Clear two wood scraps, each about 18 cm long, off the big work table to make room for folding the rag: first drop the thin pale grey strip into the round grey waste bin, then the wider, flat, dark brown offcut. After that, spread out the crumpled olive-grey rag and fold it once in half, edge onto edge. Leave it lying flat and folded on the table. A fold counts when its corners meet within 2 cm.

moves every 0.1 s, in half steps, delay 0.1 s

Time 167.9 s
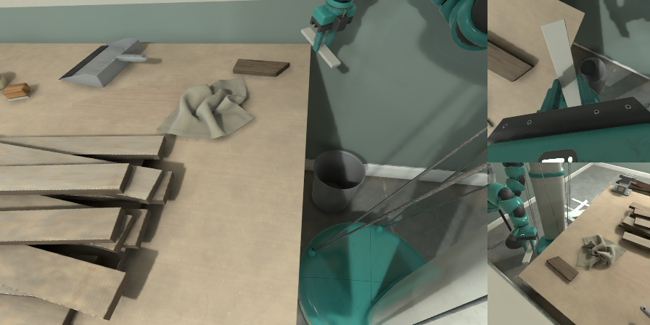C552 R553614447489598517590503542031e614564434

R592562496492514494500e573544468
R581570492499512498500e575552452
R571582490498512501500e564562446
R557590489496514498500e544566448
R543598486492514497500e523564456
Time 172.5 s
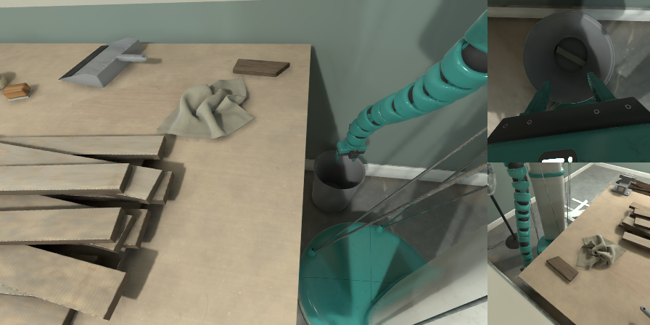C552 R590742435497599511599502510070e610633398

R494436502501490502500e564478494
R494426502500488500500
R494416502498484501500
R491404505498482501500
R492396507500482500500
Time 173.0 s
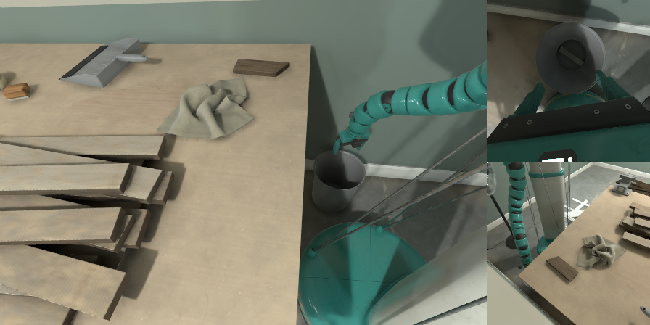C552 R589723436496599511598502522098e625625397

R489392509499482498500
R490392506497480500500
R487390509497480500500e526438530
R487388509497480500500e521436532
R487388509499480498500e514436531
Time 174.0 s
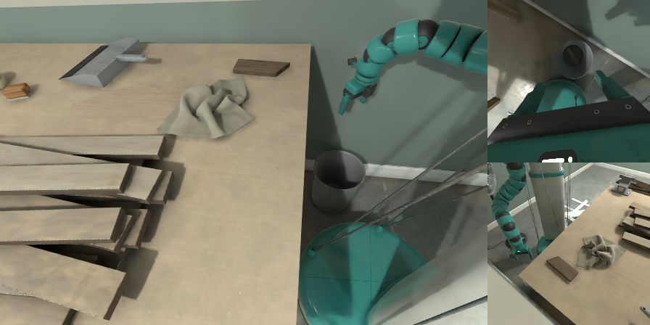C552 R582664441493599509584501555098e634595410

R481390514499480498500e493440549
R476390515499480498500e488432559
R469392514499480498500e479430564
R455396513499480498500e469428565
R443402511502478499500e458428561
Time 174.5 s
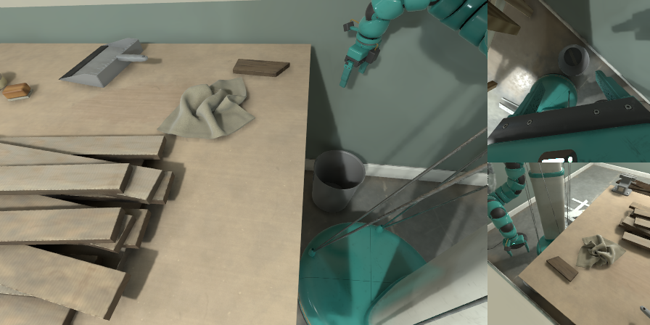C552 R576635445493599507572500569098e630578425

R429410510507476502500e447440552
R415422506511476506500e437456540
R403434502514478509500e432464528
R395446499516478510500e428470518
R390456496516478510500e424478511
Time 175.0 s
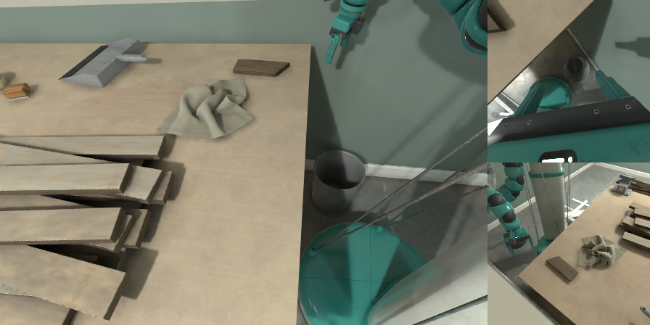C552 R555615448486598514557496582098e613565434

R387466493515478511500e425484505
R385472487515478514500e427494495
R383478483517478517500e431506486
R384484480516480518500e429514483
R389492477509480511500e419520483
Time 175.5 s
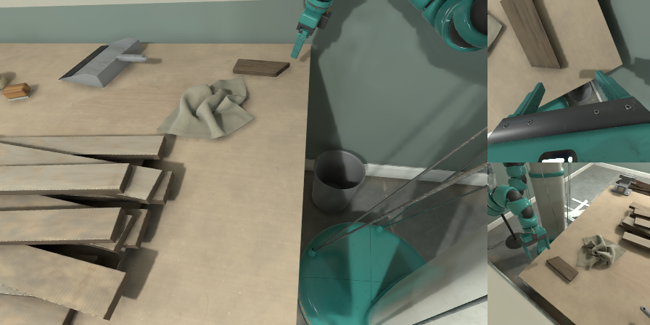C552 R524607445472593523540490591098e592565432

R402496477504482505500e416520483
R422498481501486502500
R451498487501492502500
R478498493
hold
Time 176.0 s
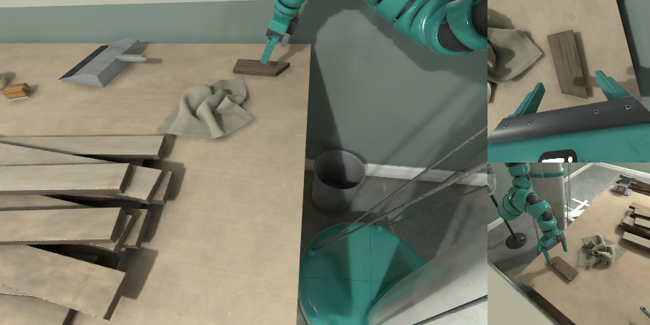C552 R504607441466592521529489595098e577568428

hold
R493508501496500493500
R487518503491500487500
R480526504486500481500
R478530506483500475500
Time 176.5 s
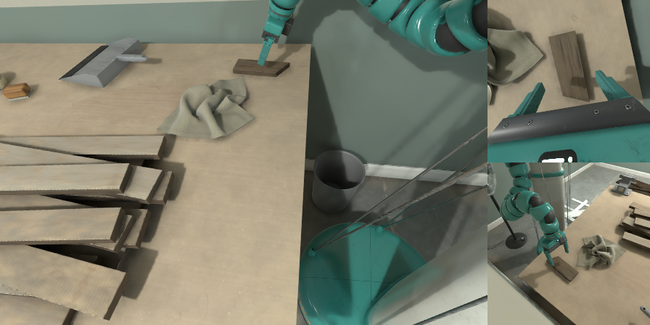C552 R502610442472594517528491596098e570568428

R480530502482498473500
R486526499483498475500
R492524499488500481500e443482475
R494528500494500487500e460494476
R494530500
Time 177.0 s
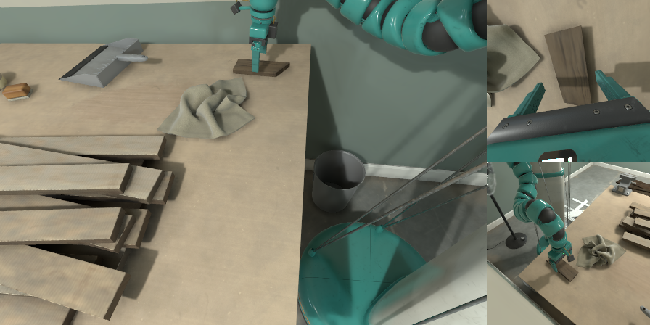C552 R498618443492600502526501596098e553565423

R496532498
R497524497
hold
hold
R502500499501500502460
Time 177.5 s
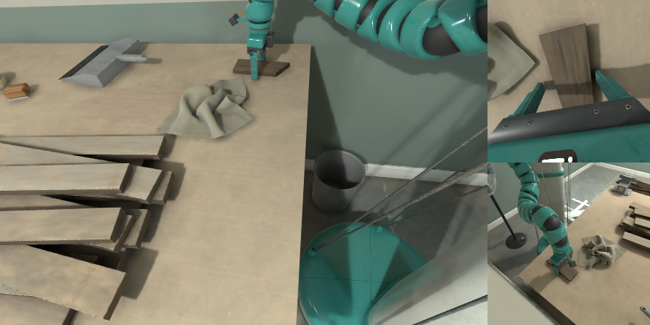C552 R498624443493600501526500597098e552568422

R502500499500500500460
R499498498500502500460
hold
hold
hold
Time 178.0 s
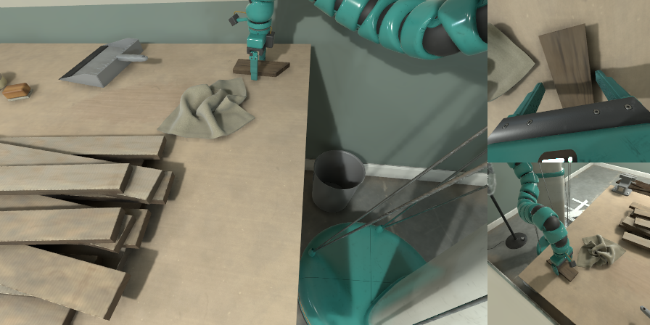C552 R498624443493600502527500596097e552568422

R502500499502500499460
R500500497502500499478
hold
hold
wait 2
R507482499505504506500
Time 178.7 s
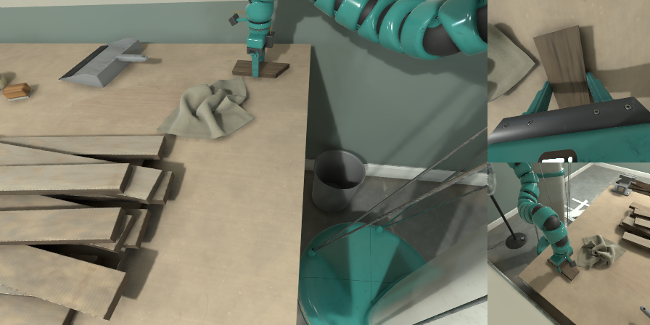C552 R498624443493600502527500596064e552568422

R514462501509508513500
R524444500512514519500
R533436501513518523500
R549434505514522525500
R566442506513524523500
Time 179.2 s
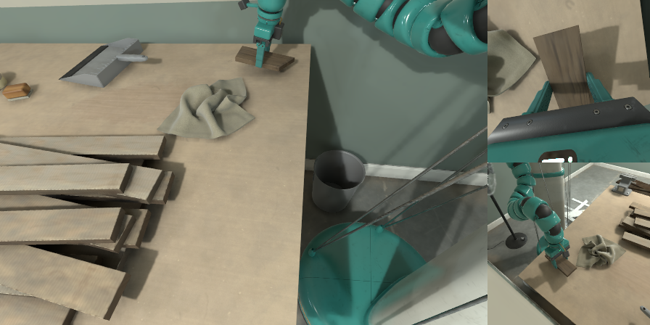C552 R503611444479597514538495592064e572563429

R589460510506526516500
R601476512499528508500
R607492515492528499500e584516522
R610502513488528492500
R610510510485528489500
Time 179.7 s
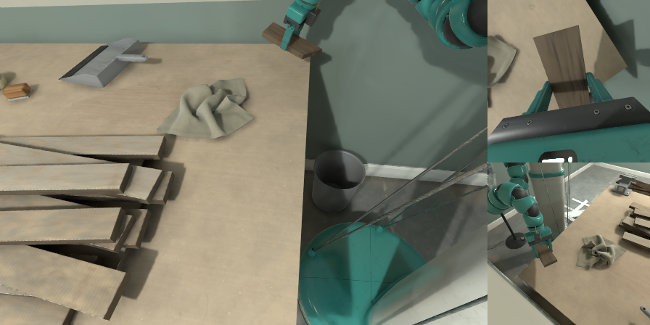C552 R528604447475594522560497580064e597562435

R612520506484530488500
R610526501482528486500
R606532497481526485500
R603540492480526486500
R600546489482528489500
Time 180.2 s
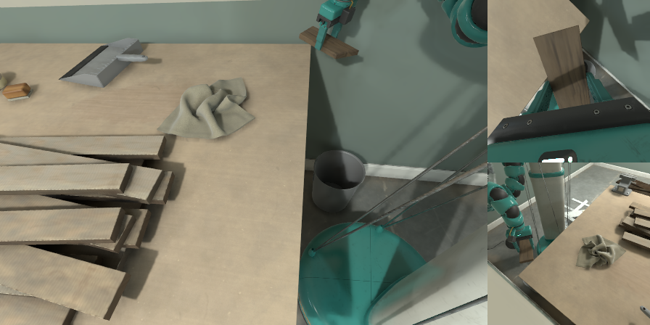C552 R557611448491599512578500563064e617561435

R591558489491530492500e570536470
R581572490496528495500e565558459
R566584487497520497500e551570452
R552592486496512498500e534580448
R535598488499506498500e523572448
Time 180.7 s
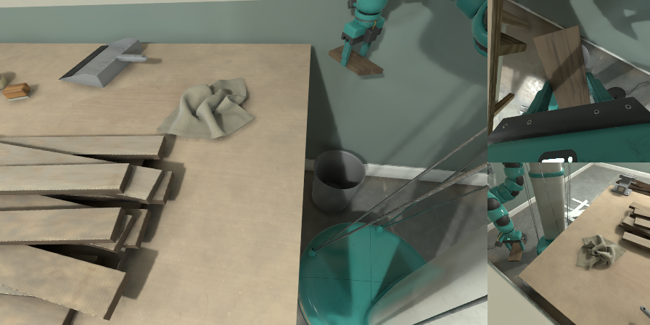C552 R578631446498600506590500544064e631576425

R523602487503506500500e516570446
R514602488508504503500e509576441
R509602489510506505500e509572441
R506604489510506505500e507570441
R506604489512504505500e506568444
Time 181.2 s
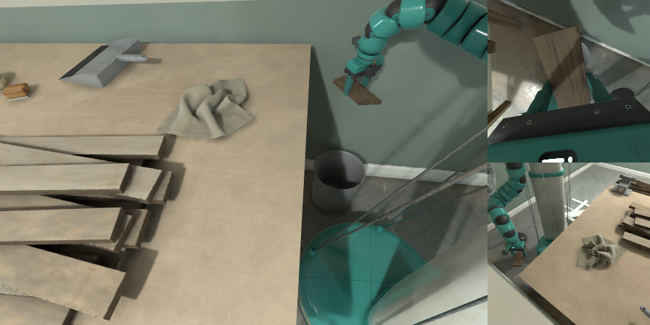C552 R583659444497600508592500539064e633596411

R506604489512506505500
R506604489511506504500
R503602492510504505500
R503604492510502505500
R505604493
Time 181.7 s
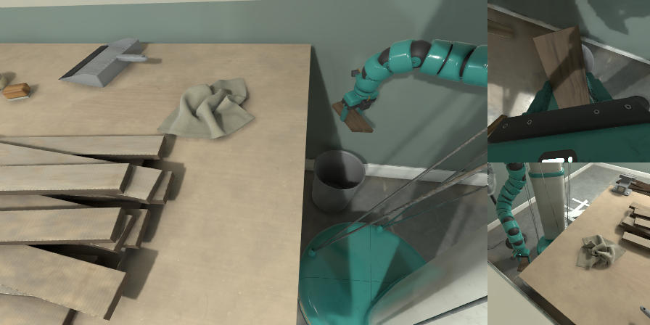C552 R585688441494598517594500535064e634611401

R505604493
R502602493
R501602492
R499602493
R498598494
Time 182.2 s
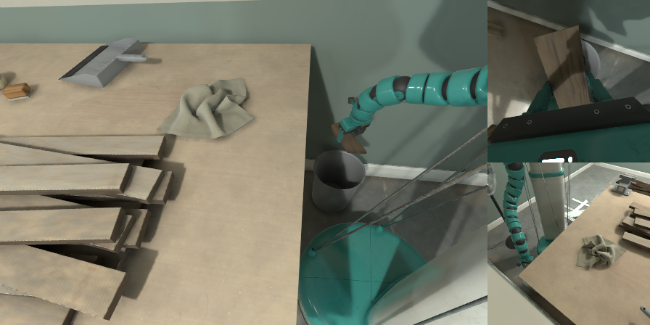C552 R587717440493598518594500535064e625626397

R498584494503500500500
R496570495e440534489
R497562497e434528494
R495552497e435518504
R496542498e438510517
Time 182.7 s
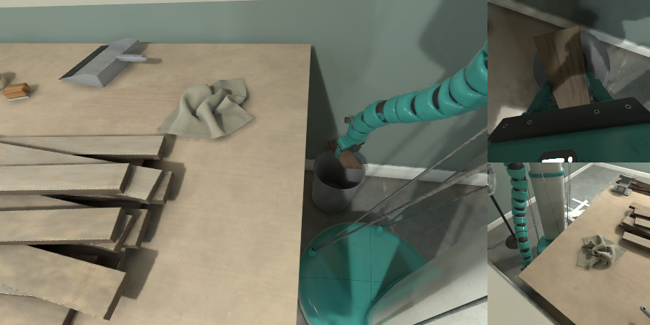C552 R588739438493598519594500534064e610634396

R496528498
R494512502
hold
hold
hold
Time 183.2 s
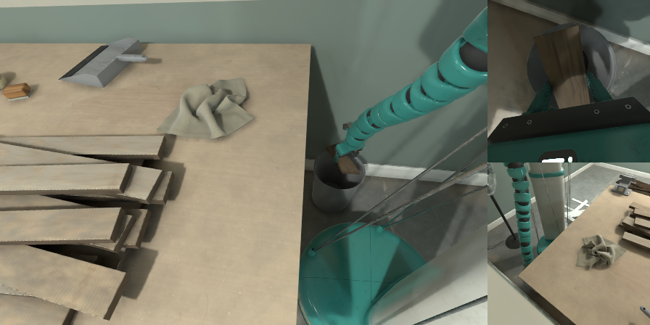C552 R588745438493598519594500534064e603634399

hold
hold
R497496500
R497496500
hold
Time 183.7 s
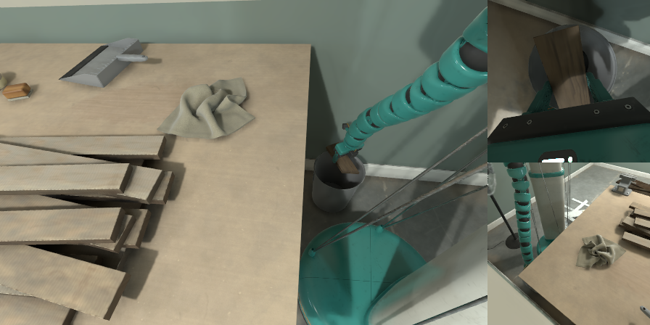C552 R587745438493598519594500534064e603634399

hold
R500498500500500500540
R500498500500500500540
R500498500501500502540
R499498498501500502540
R499498498500500500520
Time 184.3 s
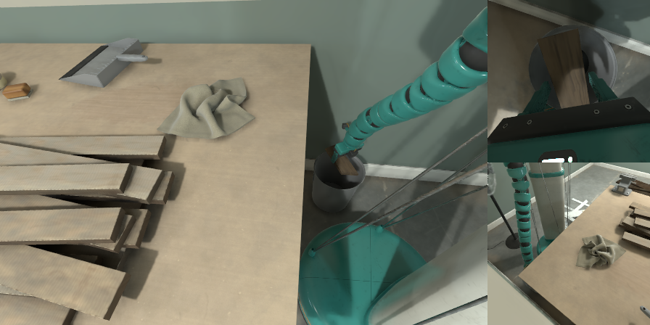C552 R587745439493598519594500534096e603634399

hold
hold
hold
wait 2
R503500497
hold
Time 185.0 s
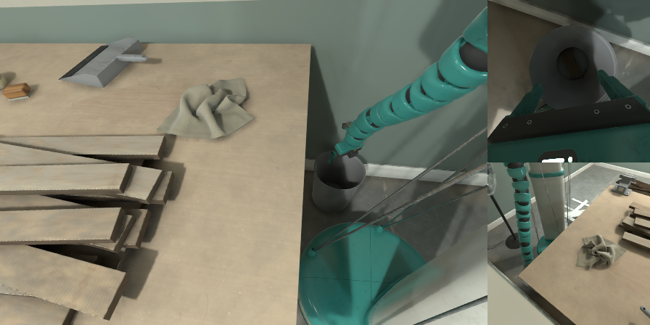C552 R587745438493598519594500534105e603634399

hold
hold
R500480500502496499460
R498462501502492499460
R500452500499488498460
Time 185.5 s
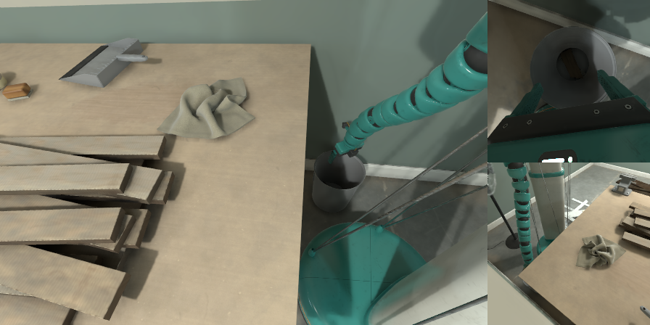C552 R587741439493598520593499537105e609634396

R498444501499486498500
R500434500499484498460
R500426503500482500472
R497416503499480498500
R498402504499476498500
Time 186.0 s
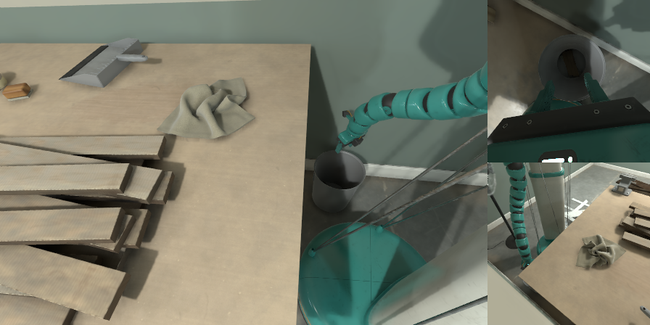C552 R587723440492598518586498551050e623628394

R495394504497474497500e550446523
R495392504497472497500e544440528
R494392505497472497500e534438529
R492390507497472497500e526436530
R494390505499472496500e522434531
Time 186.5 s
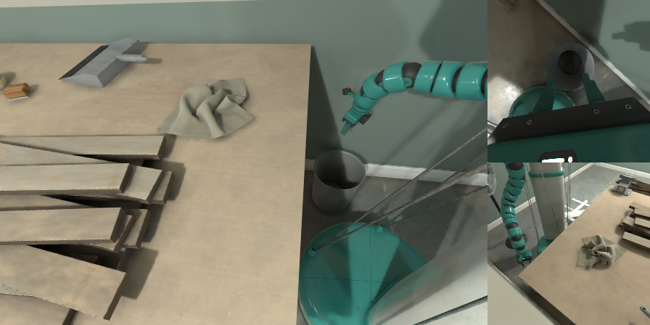C552 R585693441490598515571496570050e634613400

R494390505499472496500
R492392507497472497500
R492390507496472495500e504448526
R491390508498470494500
R489390509498470494500
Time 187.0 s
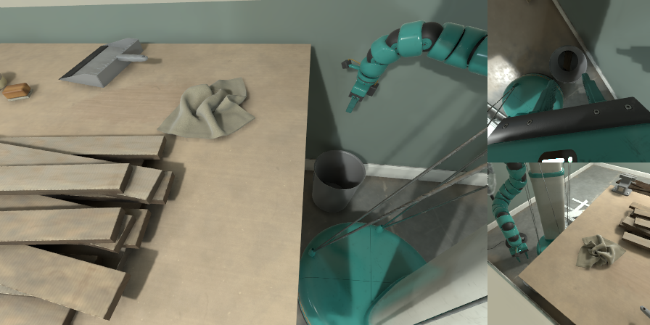C552 R583664443490599512551494586050e636597407

R489390509495470494500
R488390508492472494500e492434563
R481392509493472495500e488426572
R471394509496470495500e483418571
R456400507503468497500e468434560
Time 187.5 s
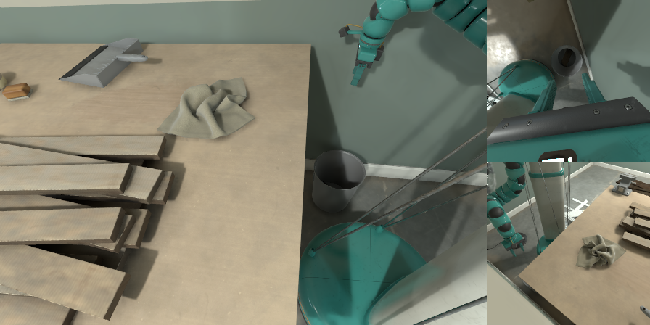C552 R578636445491599506526496596050e634580422

R442406506510468499500e459444550
R426416507513470502500e449450545
R417428506514470504500e439452540
R406440503515468505500e431462531
R398448499515468505500e426470522
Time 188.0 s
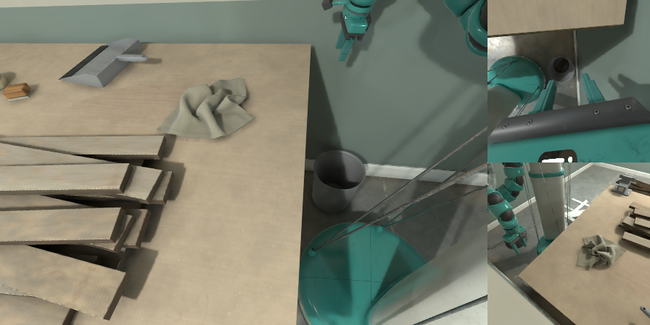C552 R558615447486598515498485599050e619567433

R394456495514470507500e420478518
R392464489514472507500e420482509
R391470482514472507500e418488500
R391474476512472505500
R390480469512472508500
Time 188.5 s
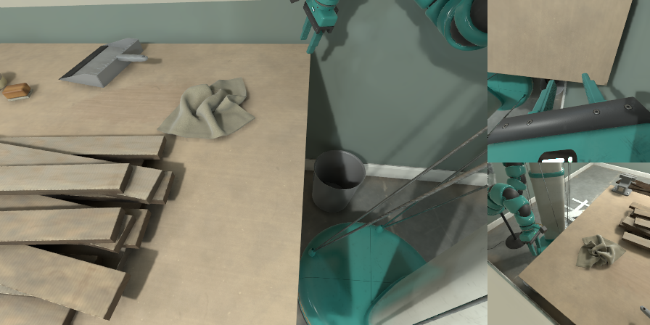C552 R530606444476595520473473593050e596563434

R392486465514472509500
R392488462514472509500e424518474
R391490458512472511500e422518472
R392492456511474509500e423506470
R394492458510474505500e417502464
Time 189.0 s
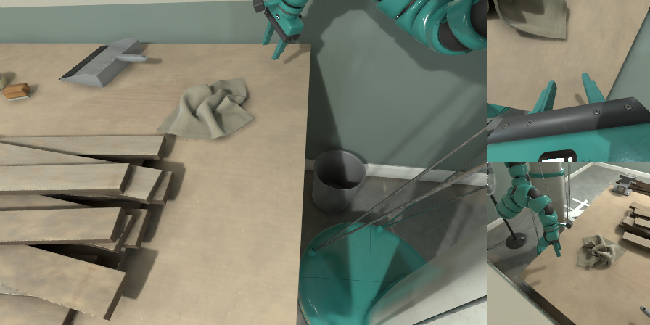C552 R501604434464591522454462580050e575565426

R396494458507474499500
R403492460506476498500
R423494467504480499500
R445496477504486499500
R470496487503492500500
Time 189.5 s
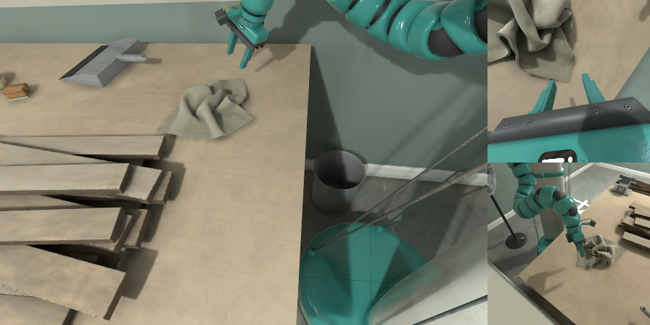C552 R479603424462591518438461568050e554565417

hold
hold
hold
hold
R500502500496500493500
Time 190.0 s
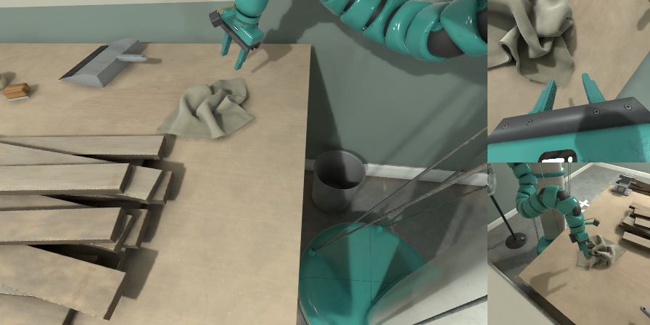C552 R478603424461591518437460567050e553565416

R500506500493500483500
R500510500490498477500
R502514499488498471500
R500512497489498472500e440470465
R500510497490498474500e441462454
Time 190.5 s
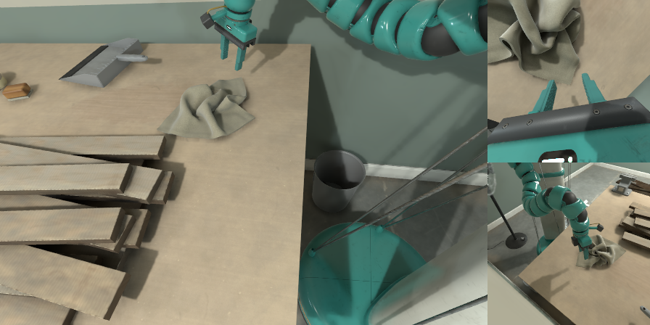C552 R477606425481598508430480569050e541560411

R503508500492500475500e437460444
R502510499490500477500e427458439
R505516496490498474500e421460444
R505530493494496481500e444480461
R505548496500498494500e483512480
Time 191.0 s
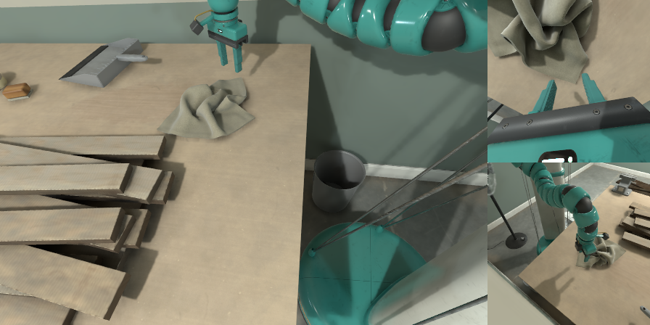C552 R477611425501600498427502568050e524551398

R506556500504500502500
R503550500
R502538499
R502532499
R500520500
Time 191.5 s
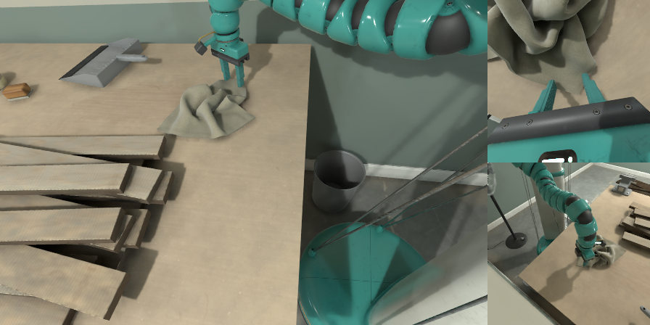C552 R478623425500600500427500568050e525558397

R502508499
hold
R502502499500500500490
hold
hold
hold
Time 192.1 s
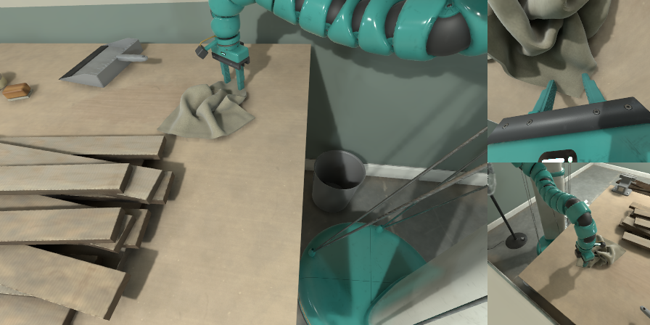C552 R478624425500600500427500568041e525558397

R502500499500500500490
hold
hold
R502502499500500500490
hold
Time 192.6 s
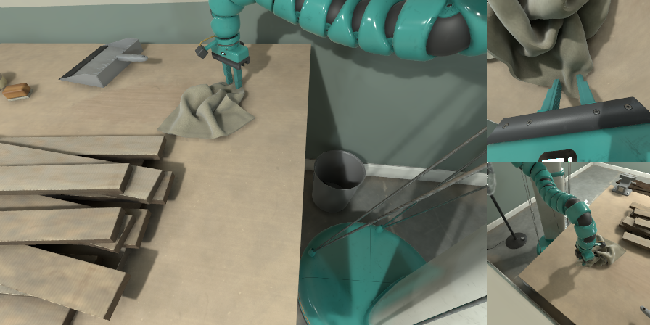C552 R478624425500600500427500568021e525558397

R502500499
hold
hold
hold
R502500499500500500490
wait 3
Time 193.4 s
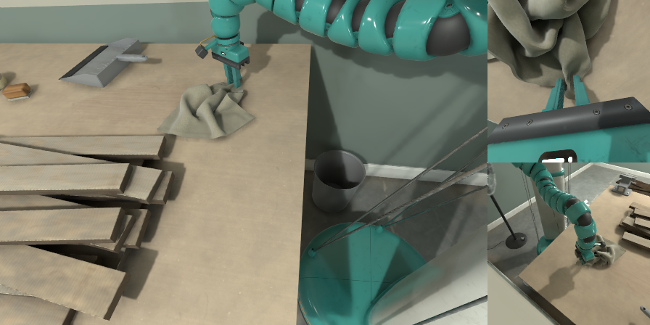C552 R478624425500600500427500568010e525558397

hold
hold
R502502499500500500495
R502502499500500500495
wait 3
R502500499500500500490
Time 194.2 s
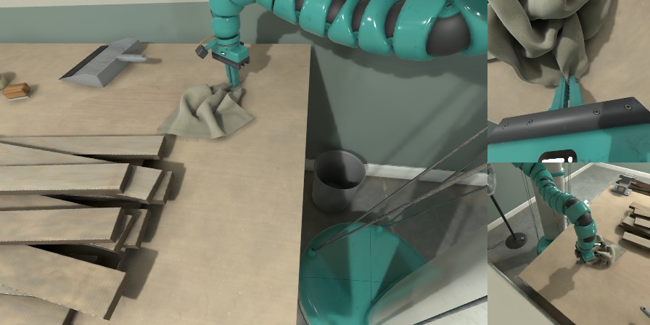C552 R478624425500600500427500568005e526558397

hold
hold
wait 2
R515486508501506504500
R526468517502510511500e562504534
R528462520505510514500e581518562
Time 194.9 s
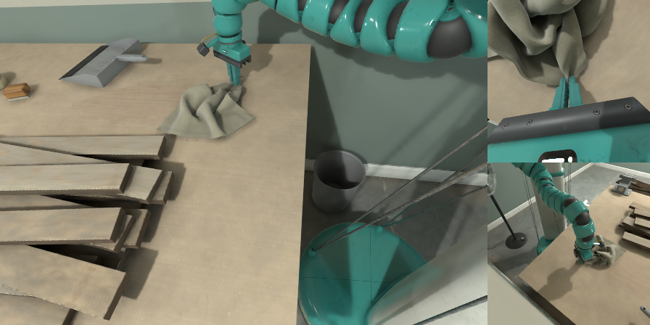C552 R480621427496600501430496571005e531558400

R529478515505508514500e579526572
R529488509502506514500e575522567
R529488509502506514500e569514557
R533488516503508516500e573514556
R548492527504512520500e595518563
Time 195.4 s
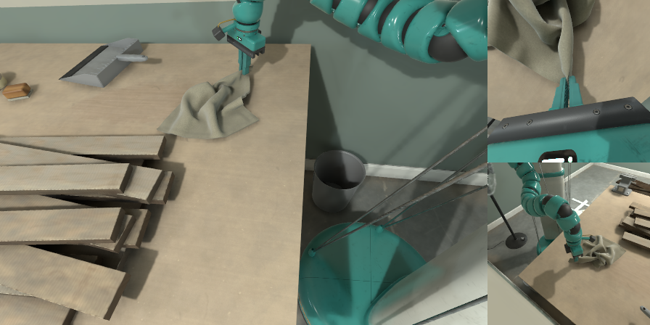C552 R488616431483598507435484575004e552563416

R562494534502514520500
R571498536495514512500
R570502537490514504500
R566506538488514495500
R560514535485514489500
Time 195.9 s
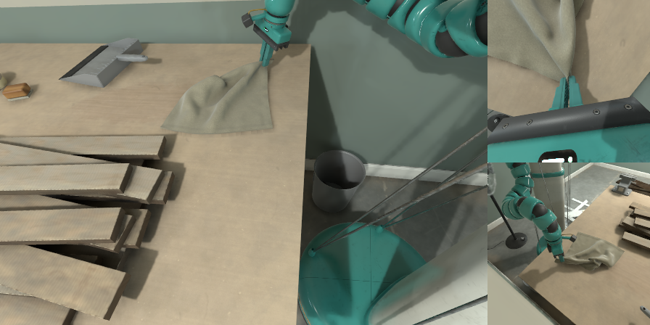C552 R505617441477597506446482583004e573565429

R551520530482514486500
R542522524484512488500
R534524518487510488500
R526520512491508489540
R512510505496504495540
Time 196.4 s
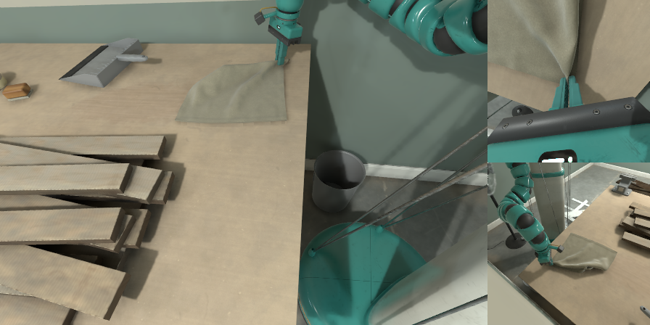C552 R516623447487599494454499589004e575568433

R503502500499502498540
R500498497500500500533
Re494522505
hold
hold
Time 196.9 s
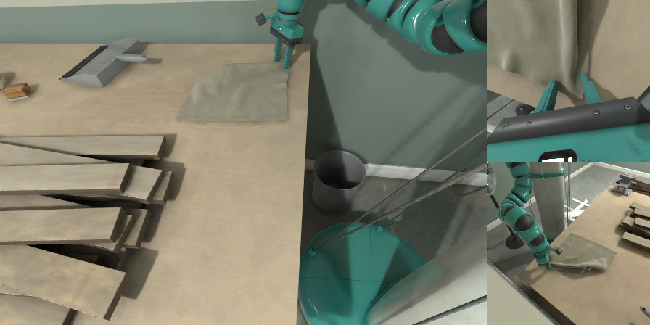C552 R516623448487599494454500589050e575570434

hold
hold
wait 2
R499484498507504505500
R499468498512506511500
R500456497516508515500
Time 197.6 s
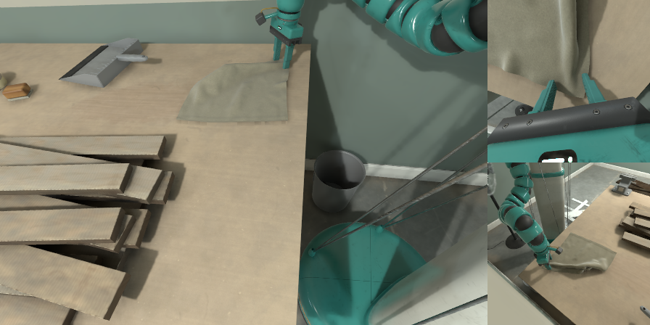C552 R516621448485599497456496590050e578569434

R496450495520510520500
R485440492520514523500
R470436484517518522500e512486495
R442446474509520516500
R419462465499522508500
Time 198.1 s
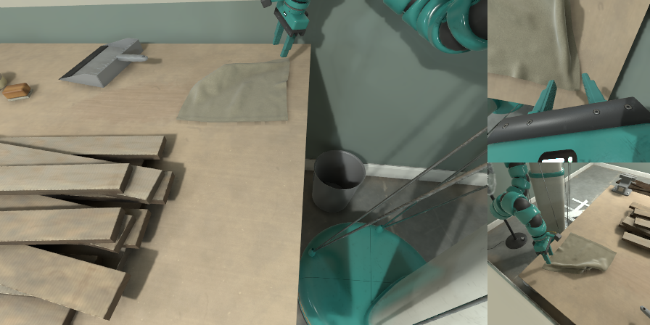C552 R513607445469594516470475592050e581565432

R406478457493522504500
R407486454493520504500
R408490456494518502500
R413490459494516502500
R430492466496514501500
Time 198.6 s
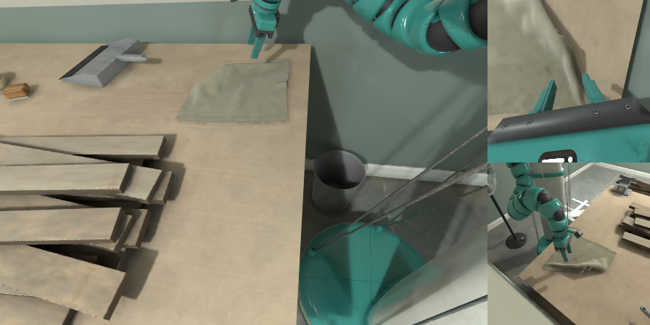C552 R489603435469594516488480597050e556564422

R452496476498510501500
R474496486500506500500
hold
hold
hold
